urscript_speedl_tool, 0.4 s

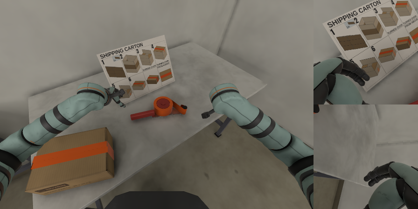R 298 435 342, 57 82 -7, 13 0 99, 70, tips 13 -2 105, 18 81 105, 4 81 105. L -157 446 396, 38 91 17, 39 1 -92, 49, tips 13 -9 104, 18 -70 105, 4 -70 105. Base. Head 0 45. Camera 619, 0 77 64, 100 0 0

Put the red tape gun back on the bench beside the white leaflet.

speedl(in_tool([0.000, 0.000, 0.000, 0.00, 0.00, 0.00]), a=5) # right
rq_move(32) # right
set_thumb([0.000, 0.000, 0.000]) # right
set_index([0.000, 0.000, 0.000]) # right
set_middle([0.000, 0.000, 0.000]) # right
speedl(in_tool([0.000, 0.000, 0.000, 0.00, 0.00, 0.00]), a=5) # left
rq_move(100) # left
set_thumb([0.000, 0.000, 0.000]) # left
set_index([0.000, 0.000, 0.000]) # left
set_middle([0.000, 0.000, 0.000]) # left
set_base([0.012, -0.027, -0.306])
set_head([0.00, 0.00])
